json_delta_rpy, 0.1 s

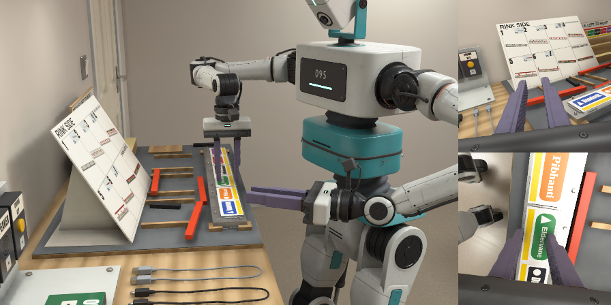R 363 -129 53, 0 0 -100, 93 -37 0, 38. L 465 213 130, 70 -72 0, -72 -70 0, 24. Base. Camera 972 1128 531, -42 -86 -28, -90 44 -1

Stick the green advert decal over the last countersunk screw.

{"right": {"position": {"x": 0.5, "y": -0.2, "z": 1.7}}}
